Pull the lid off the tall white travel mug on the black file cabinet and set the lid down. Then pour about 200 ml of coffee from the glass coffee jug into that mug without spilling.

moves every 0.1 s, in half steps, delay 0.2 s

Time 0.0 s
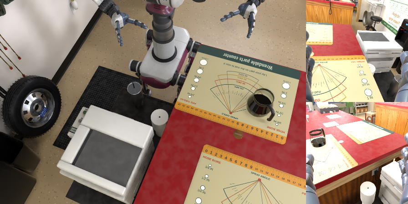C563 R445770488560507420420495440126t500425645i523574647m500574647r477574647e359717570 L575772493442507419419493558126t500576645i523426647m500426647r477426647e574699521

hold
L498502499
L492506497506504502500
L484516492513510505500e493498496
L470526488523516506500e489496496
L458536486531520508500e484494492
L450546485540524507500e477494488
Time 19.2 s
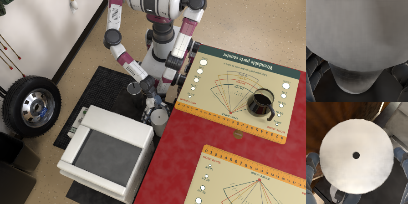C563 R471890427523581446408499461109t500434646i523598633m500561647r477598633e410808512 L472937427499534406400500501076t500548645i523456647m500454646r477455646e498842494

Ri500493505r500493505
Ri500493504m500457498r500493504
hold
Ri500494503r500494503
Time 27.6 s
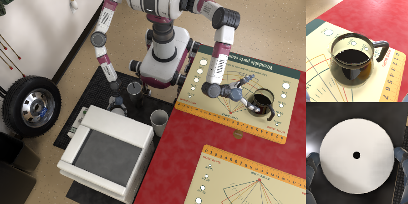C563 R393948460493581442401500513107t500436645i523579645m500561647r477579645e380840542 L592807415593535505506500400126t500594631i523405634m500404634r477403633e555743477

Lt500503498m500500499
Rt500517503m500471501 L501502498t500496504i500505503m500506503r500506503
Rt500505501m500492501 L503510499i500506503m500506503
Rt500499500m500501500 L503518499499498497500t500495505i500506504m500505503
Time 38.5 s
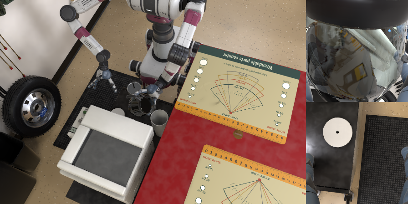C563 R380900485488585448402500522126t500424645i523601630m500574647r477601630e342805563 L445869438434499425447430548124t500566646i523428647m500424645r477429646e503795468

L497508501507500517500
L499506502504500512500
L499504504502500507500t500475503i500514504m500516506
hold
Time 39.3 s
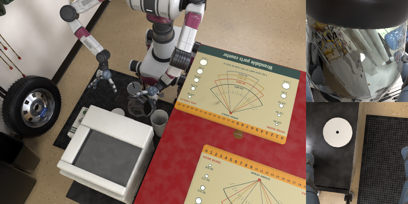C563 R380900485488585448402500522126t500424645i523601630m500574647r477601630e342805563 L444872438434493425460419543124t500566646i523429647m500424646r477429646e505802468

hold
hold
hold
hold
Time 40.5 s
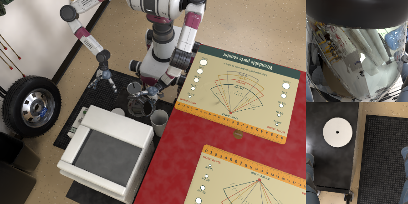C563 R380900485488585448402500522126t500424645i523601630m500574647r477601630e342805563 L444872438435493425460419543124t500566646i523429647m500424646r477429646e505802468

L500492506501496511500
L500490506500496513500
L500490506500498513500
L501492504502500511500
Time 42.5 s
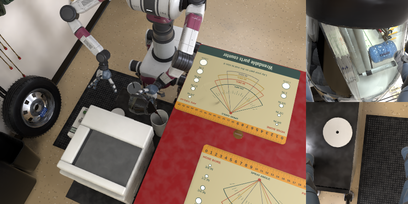C563 R380900485488585448402500522126t500424645i523601630m500574647r477601630e342805563 L445868440440482422482408535124t500566646i523429647m500424646r477429646e508806468

L501492498501500504500
L500492500502500505500
L502492501502500505500
hold
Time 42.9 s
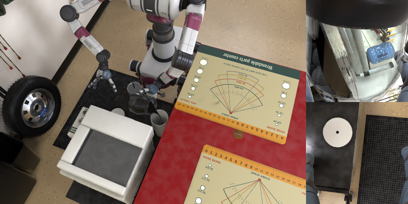C563 R380900485488585448402500522126t500424645i523601630m500574647r477601630e342805563 L445868440441481421485407534124t500566646i523429647m500424646r477429646e508806468

L503494499501500504500
L500492500
L500492500501500504500
L500492500501500504500
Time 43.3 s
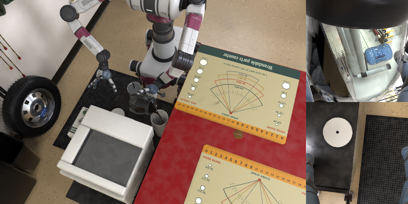C563 R380900485488585448402500522126t500424645i523601630m500574647r477601630e342805563 L446867439442481421488406532124t500566646i523429647m500424646r477429646e508806468

L503494499503500503500
L503494499503500503500
L502494501501500504500
L500494500501500504500
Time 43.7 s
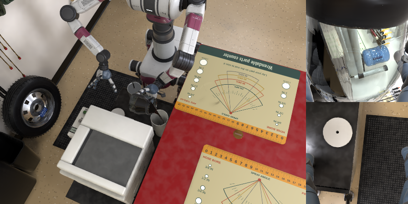C563 R380900485488585448402500522126t500424645i523601630m500574647r477601630e342805563 L446866439442480421490405530124t500566646i523429647m500424646r477429646e509805468

L500494500
L500494500501500503500
hold
hold
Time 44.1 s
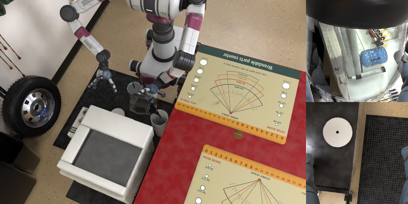C563 R380900485488585448402500522126t500424645i523601630m500574647r477601630e342805563 L446865439443480421493405530124t500566646i523429647m500424646r477429646e510805468

hold
hold
hold
hold
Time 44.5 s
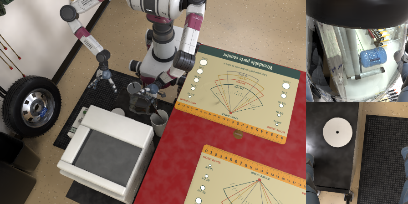C563 R380900485488585448402500522126t500424645i523601630m500574647r477601630e342805563 L446865439443479420494405529124t500566646i523429647m500424646r477429646e510805468

hold
hold
hold
hold
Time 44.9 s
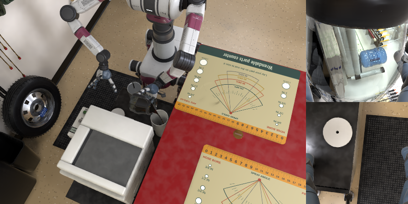C563 R380900485488585448402500522126t500424645i523601630m500574647r477601630e342805563 L446865439443479421494405529124t500566646i523429647m500424646r477429646e510805468

hold
hold
L500498500498500499500
L500500500498500495500
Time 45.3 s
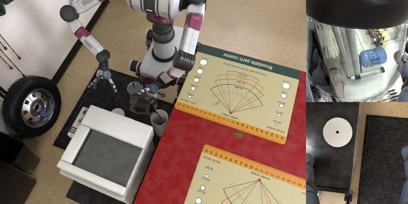C563 R380900485488585448402500522126t500424645i523601630m500574647r477601630e342805563 L446865439443479421494405529124t500566646i523429647m500424646r477429646e510805468

L497504501496500492500
L495508502495500490500
L495510502494500485500
L497512503493500483500
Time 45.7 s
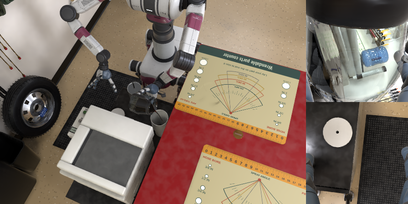C563 R380900485488585448402500522126t500424645i523601630m500574647r477601630e342805563 L446866439442480421490405531124t500566646i523429647m500424646r477429646e509806468

L497512503491500482500
L497510501493500485500
L496506501494500485500
L497504501494500487500
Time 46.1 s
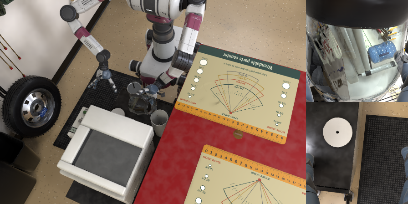C563 R380900485488585448402500522126t500424645i523601630m500574647r477601630e342805563 L445869440440483422479409536124t500566646i523429647m500424646r477429646e507806469

L499502502495500490500
L500500500496500492500
hold
L500498500499500497500
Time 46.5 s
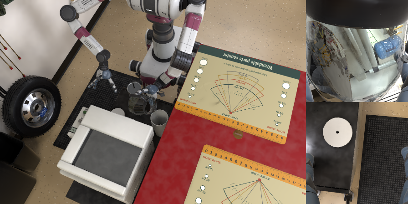C563 R380900485488585448402500522126t500424645i523601630m500574647r477601630e342805563 L445870440438485423471413539124t500566646i523429647m500424646r477429646e506805469

L500500500498500495500
L500500500496500492500
L500500500496500492500
hold
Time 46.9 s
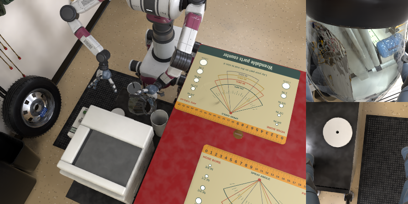C563 R380900485488585448402500522126t500424645i523601630m500574647r477601630e342805563 L445871440438486423468414541124t500566646i523429647m500424646r477429646e505805469

hold
hold
hold
hold
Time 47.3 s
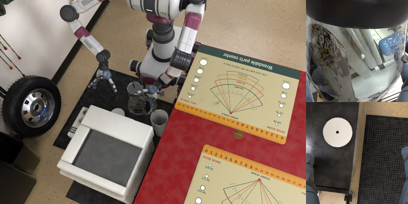C563 R380900485488585448402500522126t500424645i523601630m500574647r477601630e342805563 L445871440438487423466416542124t500566646i523429647m500424646r477429646e505804469

hold
hold
hold
L500496500498498495500
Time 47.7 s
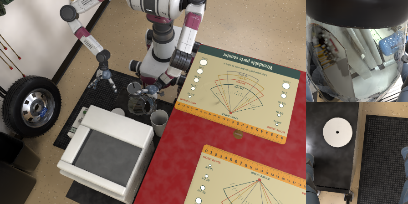C563 R380900485488585448402500522126t500424645i523601630m500574647r477601630e342805563 L445871440438487423466416542124t500566646i523429647m500424646r477429646e505804469

L503494499495498490500
L503492499494498487500
L503488499493498485500
L501484496491498478500
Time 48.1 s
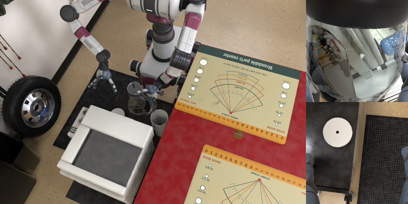C563 R380900485488585448402500522126t500424645i523601630m500574647r477601630e342805563 L445871440438488423462418543124t500566646i523429647m500424646r477429646e504803469

L504482495488498473500e484464499
L506480496486496472500e481460500
L508476496485496470500
L508474494486498468500
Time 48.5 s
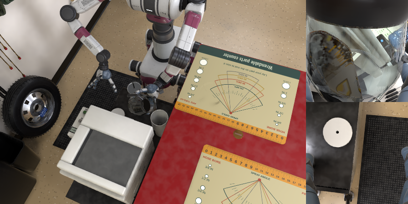C563 R380900485488585448402500522126t500424645i523601630m500574647r477601630e342805563 L446868439437493422448429548124t500566646i523429647m500424646r477429646e502796468

L510470495486498468500
L512468496488498468500
L513464494488498468500
L518458496488494468500
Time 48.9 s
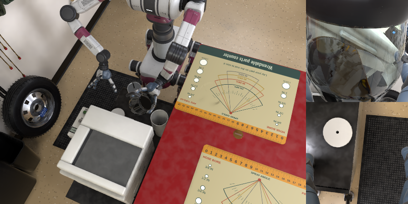C563 R380900485488585448402500522126t500424645i523601630m500574647r477601630e342805563 L448863438438500421433449553124t500566646i523430647m500424646r477429646e499785468

L526454498491488470500
L533448503494480475500
L539446505495474477500e498440512
L542448506498470482500e500446513
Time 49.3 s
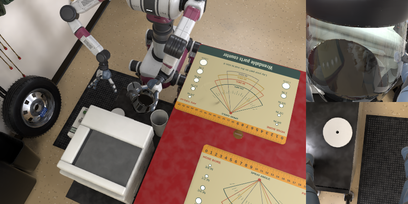C563 R380900485488585448402500522126t500424645i523601630m500574647r477601630e342805563 L453854437444508418420470552124t500566646i523430647m500425646r477429646e498771470

L542450506499470485500
L542452506500468487500
R500500500 L542454506499466489500
L542454506499464491500
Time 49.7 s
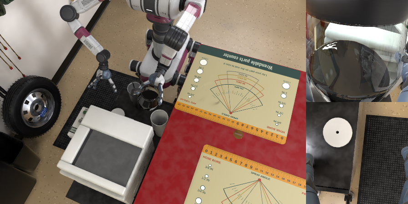C563 R380900485488585448402500522126t500424645i523601630m500574647r477601630e342805563 L462844438464513408407483534124t500567646i523430648m500425646r477429646e500760472

L542454508499464491500
L542454506501466492500
L544456507501466492500e500458517
L547458504501464492500e479456531
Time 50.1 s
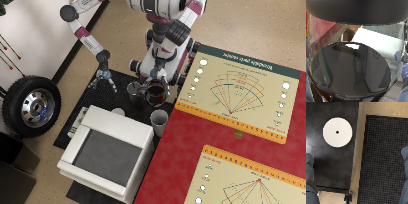C563 R380900485488585448402500522126t500424645i523601630m500574647r477601630e342805563 L472835440489515402401491509124t500567646i523430648m500425646r477430646e503753473

L547460504498464493500e470450538
L552464501500464494500e474450540
L560468497500464494500e488460530
L567474496499464496500e500472519
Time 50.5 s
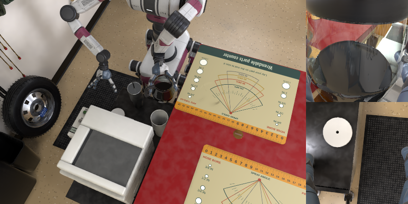C563 R380900485488585448402500522126t500424645i523601630m500574647r477601630e342805563 L482826440515515402401497484124t500567646i523431648m500425646r477430646e498743481

L573480491499464496500e500474517
L580488487501464498500e513484506
L588490484498464499500
L597498483500462500500
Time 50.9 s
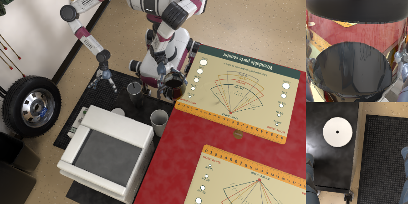C563 R380900485488585449402500522126t500424645i523601630m500574647r477601630e342805563 L498822439540515410408501460124t500567646i523431648m500425646r477430646e499737484

L600504479500464500500
L601506477500464500500
L603504478498464499500
L603504478498464499500
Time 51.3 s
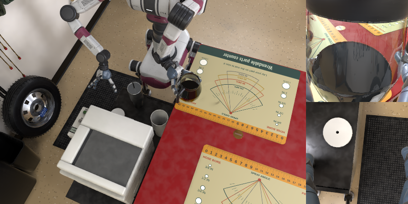C563 R380900485488585448402500522126t500424645i523601630m500574647r477601630e342805563 L519822435562515423422501437124t500567646i523431648m500425646r477430646e509738479

L601504477500466500500
L600504479500466500500
L601504477500466500500
L601504477500466500500
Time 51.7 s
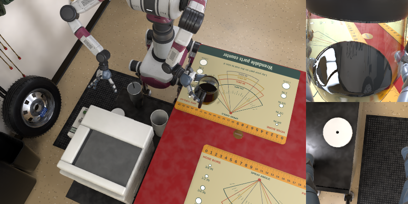C563 R380900485488585448402500522126t500424645i523601630m500574647r477601630e342805563 L541824430580515442441502419124t500567646i523431648m500425646r477430646e521741475

L601504476498466499500
L601504477498466499500
L601504476498466499500
L601504476500466500500
